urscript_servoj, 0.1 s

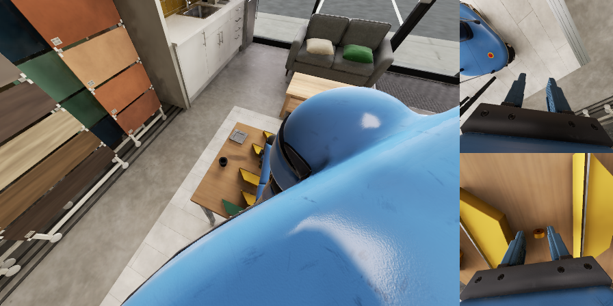R joints 55 -2 104 3 -101 -74, 284 -490 46, 4 3 -100, -34 94 1, 42. L joints 88 -6 105 0 -99 -110, 90 532 31, 0 0 -100, 38 93 0, 40. Torso joints 758. Base. Camera 81 -46 854, 41 -36 -84, -66 -75 0
servoj([0.9621, -0.0383, 1.8085, 0.0509, -1.7672, -1.2974]) # right
rq_move(141) # right
servoj([1.5384, -0.1110, 1.8384, -0.0003, -1.7259, -1.9257]) # left
rq_move(146) # left
set_torso([0.758])
set_base([0.000, 0.000, 0.0000])

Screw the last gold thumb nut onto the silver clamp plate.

servoj([1.1345, -0.0726, 1.8097, 0.2984, -1.7067, -1.4282]) # right
servoj([1.5365, -0.1110, 1.8383, -0.0011, -1.7256, -1.9240]) # left
set_base([0.000, 0.000, 0.0002])
